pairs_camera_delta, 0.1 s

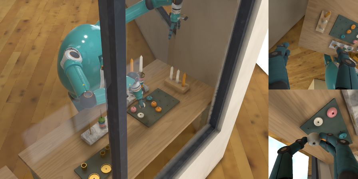R 49 96 1827, 25 69 68, -18 -65 73, 29, tips 0 -23 145, 12 24 147, -12 23 146. L 269 -393 2000, -1 75 66, -44 59 -67, 126, tips 0 75 145, 12 -74 147, -12 -74 147. Base. Camera 1432, 1 -75 -67

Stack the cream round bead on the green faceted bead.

R: position x=-14 y=-13 z=-15 rotation rx=-0.1 ry=-6.2 rz=-4.9 grip=-14 thumb thumb_x=+0 thumb_y=+8 thumb_z=-2 index index_x=+0 index_y=-7 index_z=-2 middle middle_x=+0 middle_y=-7 middle_z=-2 | L: position x=+0 y=+0 z=+0 | base forward=+0 left=+0 turn_left=+0.0
